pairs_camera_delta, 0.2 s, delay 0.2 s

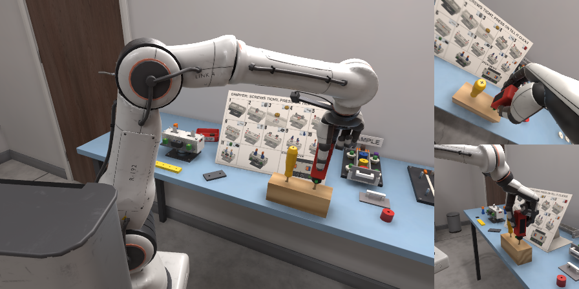R 309 45 795, -5 89 45, 45 -38 81, 36, tips 21 36 176, 34 93 178, 9 94 177, -14 57 88, -30 57 79. Base. Camera 1391, 2 -89 -46

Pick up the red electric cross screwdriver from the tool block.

position x=+0 y=-4 z=-3 rotation rx=+0.3 ry=+0.2 rz=-0.4 grip=-15 thumb thumb_x=+3 thumb_y=+37 thumb_z=-13 index index_x=-3 index_y=-19 index_z=-7 middle middle_x=-1 middle_y=-17 middle_z=-6 ring ring_x=-1 ring_y=+1 ring_z=-6 little little_x=+0 little_y=+1 little_z=-4 | base forward=+0 left=+0 turn_left=+0.0
